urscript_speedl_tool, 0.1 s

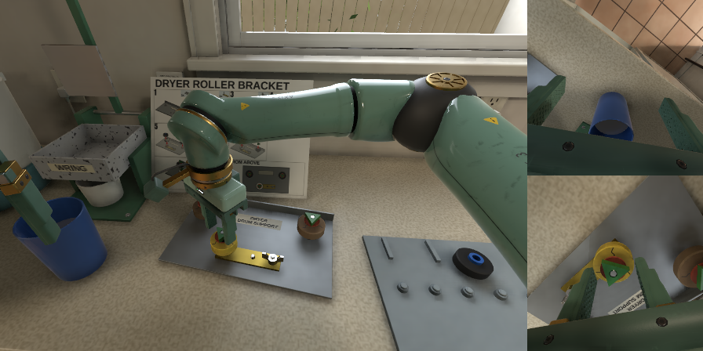R -81 349 309, 0 100 0, -73 0 69, 46. L -293 205 161, 0 100 0, -95 0 -31, 110. Base. Head -18 36. Camera 1331, 0 59 81, 100 0 0

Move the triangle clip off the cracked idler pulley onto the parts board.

speedl(in_tool([-0.004, 0.002, 0.009, 0.00, 0.00, 0.00]), a=5) # right
rq_move(149) # right
speedl(in_tool([0.000, 0.000, 0.000, 0.00, 0.00, 0.00]), a=5) # left
rq_move(0) # left
set_base([0.000, 0.000, 0.00])
set_head([0.00, 0.00])
